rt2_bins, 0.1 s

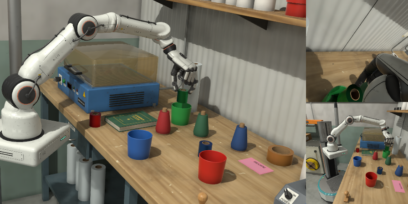R 604 541 175, 0 -1 -100, 100 -9 0, 28, tips 21 32 176, 21 100 178, 9 64 89, -15 61 80, -31 60 73. Camera 899 -1310 715, -22 92 -31, 96 26 8

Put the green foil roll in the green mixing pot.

0 128 129 127 128 128 128 230 128 128 128 128 128 128 128 128 128 128 128 128 128 128 128
